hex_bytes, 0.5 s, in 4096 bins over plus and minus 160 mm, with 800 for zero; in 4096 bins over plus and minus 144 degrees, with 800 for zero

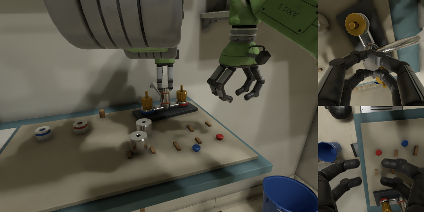R 196 198 479, 0 100 0, -97 0 -24, 35, tips 19 -26 131, 18 25 131, -18 24 130, -18 -25 131. L 17 223 663, 1 100 0, 3 0 100, 0, tips 21 -2 140, 18 -8 144, -18 0 141, -18 7 144. Base. Camera 336, -1 41 91, 100 3 0

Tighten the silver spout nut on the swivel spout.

8047FE7FF800800800B838008008008008008008008008008008008008038027FE805802813FFF80588585F80073489780072D8958008D489E800800800
